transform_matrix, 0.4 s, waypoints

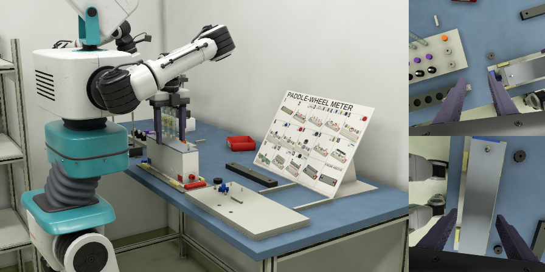R 353 44 133, 0 0 -100, 100 -4 0, 76. L 374 262 250, 33 -6 -94, -18 -98 0, 44. Base. Camera -457 -1385 550, 54 81 -24, 83 -55 -1
right matrix: 0.042 0.999 -0.001 0.353 0.999 -0.042 -0.001 0.044 -0.001 -0.001 -1.000 0.133; gripper: 0.076
left matrix: 0.928 -0.179 0.327 0.374 -0.170 -0.984 -0.057 0.262 0.332 -0.003 -0.943 0.250; gripper: 0.044
base: 0.000 0.000 0.000

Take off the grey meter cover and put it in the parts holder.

right matrix: 0.038 0.999 -0.003 0.353 0.999 -0.038 0.001 0.044 0.001 -0.003 -1.000 0.129; gripper: 0.050
left matrix: 0.929 -0.178 0.325 0.374 -0.169 -0.984 -0.057 0.262 0.330 -0.002 -0.944 0.250
